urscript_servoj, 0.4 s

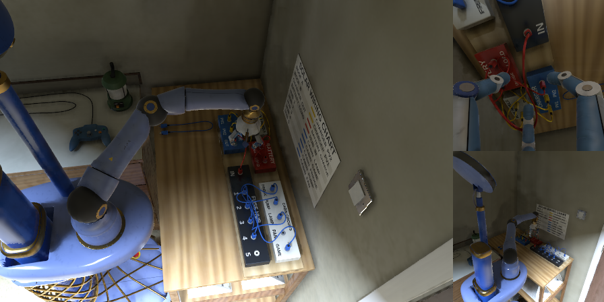R joints -55 69 -75 62 -111 -88 43, 596 266 951, -1 7 -100, -67 74 6, 65, tips 0 -40 146, 35 20 147, -35 20 146. Torso joints 528. Base. Camera 350 -536 2098, 12 55 -83, 99 -15 4
servoj([-0.9554, 1.2004, -1.3084, 1.0896, -1.9450, -1.5368, 0.7531])
rq_move(139)
set_thumb([0.000, -0.040, 0.146])
set_index([0.035, 0.020, 0.147])
set_middle([-0.035, 0.020, 0.146])
set_torso([0.528])
set_base([0.000, 0.000, 0.0000])

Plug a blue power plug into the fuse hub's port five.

servoj([-1.0380, 1.1739, -1.2692, 1.1339, -1.9929, -1.5712, 0.2851])
set_thumb([0.000, -0.040, 0.147])
set_index([0.035, 0.021, 0.146])
set_middle([-0.036, 0.020, 0.146])
